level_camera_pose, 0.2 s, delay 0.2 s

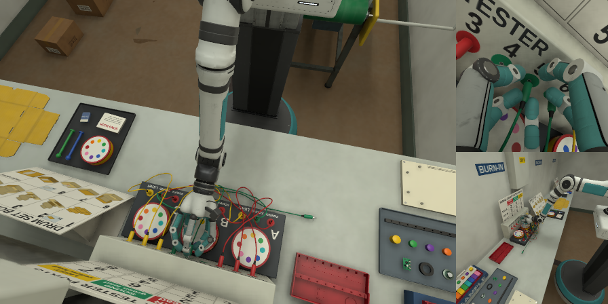R -142 681 12, -24 30 -92, -91 27 32, 32, tips 0 -26 147, 25 -8 146, 15 21 147, -12 16 142, -19 -6 142. Base. Camera 819, -5 92 39, 100 6 0
R465670253476530408409527532032t500500500i500500500m500500500r500500500l500500500 B500500500

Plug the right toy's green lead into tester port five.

R465673255475528407409526532036m500499500r494502504l493502504
